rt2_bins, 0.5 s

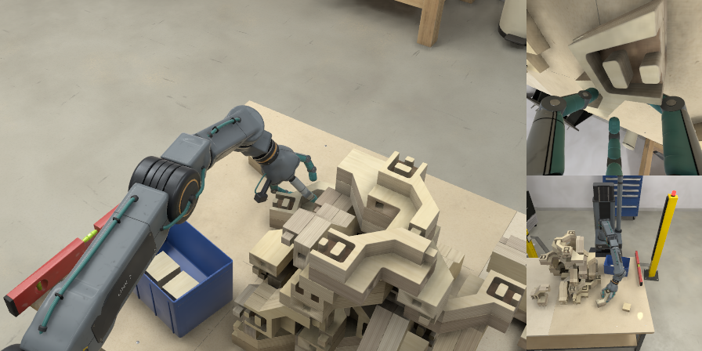R 853 9 52, 41 -41 -82, 52 84 -16, 53, tips 0 -34 147, 30 17 147, -30 17 147. Camera -162 -584 1189, 60 42 -68, 57 -82 -1

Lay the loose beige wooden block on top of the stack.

0 128 128 127 128 128 128 193 128 137 128 120 123 128 137 123 128
